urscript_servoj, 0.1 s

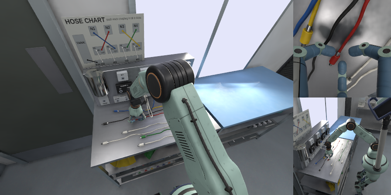R joints -14 41 94 1 39 -168, 508 144 18, -1 3 -100, -100 -4 1, 28, tips 0 -22 133, 19 11 133, -19 11 133. Torso joints 291. Base. Head -15 45. Camera 50 189 696, 68 -18 -71, -26 -97 0
servoj([-0.2495, 0.7116, 1.6328, 0.0104, 0.6838, -2.9373])
rq_move(205)
set_thumb([0.000, -0.022, 0.133])
set_index([0.019, 0.011, 0.133])
set_middle([-0.019, 0.011, 0.133])
set_torso([0.291])
set_base([0.000, 0.000, 0.0000])
set_head([-0.2618, 0.7843])

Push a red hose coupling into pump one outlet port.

servoj([-0.2466, 0.7411, 1.6388, 0.0117, 0.6483, -2.9380])
rq_move(204)
set_index([0.019, 0.012, 0.133])
set_middle([-0.020, 0.011, 0.132])
set_head([-0.2637, 0.7841])
